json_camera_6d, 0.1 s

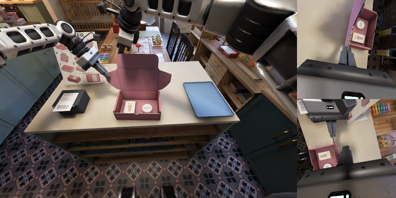R -120 -199 460, -42 36 84, 1 -92 40, 0. L -199 -116 514, 54 61 58, -1 69 -72, 2. Base. Camera 477, 0 -66 -75
{"right": {"position": [-0.120, -0.199, 0.460], "rotation": [-0.909, -0.173, -0.379, 0.010, -0.918, 0.395], "gripper": 0.000}, "left": {"position": [-0.199, -0.116, 0.514], "rotation": [0.839, -0.389, -0.382, -0.009, 0.691, -0.723], "gripper": 0.002}, "base": [0.000, 0.000, 0.000]}

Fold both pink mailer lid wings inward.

{"right": {"position": [-0.120, -0.182, 0.454], "rotation": [-0.909, -0.174, -0.379, 0.011, -0.919, 0.394], "gripper": 0.000}, "left": {"position": [-0.199, -0.112, 0.513], "rotation": [0.841, -0.373, -0.392, -0.008, 0.716, -0.698], "gripper": 0.000}, "base": [0.000, 0.000, 0.000]}
